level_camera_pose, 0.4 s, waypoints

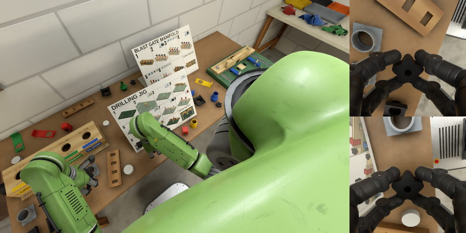R -107 714 235, -1 100 0, 49 1 -87, 16, tips 19 -16 146, 18 16 146, -18 12 145, -18 -12 145. L -350 678 84, 0 100 0, 77 0 -64, 15, tips 19 15 147, 18 -16 147, -18 -13 146, -18 13 146. Base. Camera 818, 0 86 50, 100 0 0
R473679309499600500549501413016t500500500i500500500m500500500r500500500 L412670271500600500577500436015t500500500i500500500m500500500r500500500 B500500500

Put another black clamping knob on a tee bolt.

R474677313500600500593500462001t499512495i500481492m500488495r500513495 L412670271500600500577500436000t499489495i501515495m501512496r501489496
